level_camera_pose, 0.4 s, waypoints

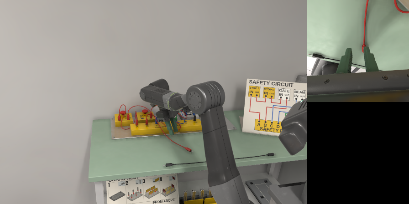R 109 644 1083, 33 93 -18, 67 -9 74, 23. Base. Camera 1575, 1 41 91, 100 -2 0
R527661521533593482567491574023 B500500500

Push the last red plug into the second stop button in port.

R537670519546580461564500577023
